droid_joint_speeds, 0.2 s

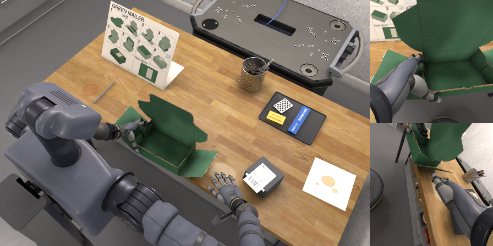R joints -2 89 -41 112 126 -20 -73, 361 -342 807, 6 9 -99, 58 81 11, 28, tips 55 104 74, 26 141 101, 4 153 102, -18 145 97, -40 123 85. L joints 13 49 -62 129 -3 -58 106, 386 89 805, 10 -55 -83, -96 -27 6, 96, tips 11 4 124, 22 -130 107, 2 -132 107, -12 -131 105, -31 -125 83. Torso joints 707. Base. Camera -102 -491 2063, 45 32 -83, 59 -81 0

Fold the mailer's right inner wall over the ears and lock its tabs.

[-0.11, -0.34, -0.20, -0.08, -0.13, 0.39, -0.03, 0.71, 0.000, 0.000, 0.000, 0.000, 0.000, 0.000, 0.000, 0.000, 0.000, 0.000, 0.000, 0.000, 0.000, 0.000, 0.000, 0.00, 0.00, 0.00, 0.00, 0.00, 0.01, 0.00, 0.00, 0.000, 0.000, 0.000, 0.000, 0.000, 0.000, 0.000, 0.000, 0.000, 0.000, 0.000, 0.000, 0.000, 0.000, 0.000, 0.000, 0.000, 0.000, 0.00]
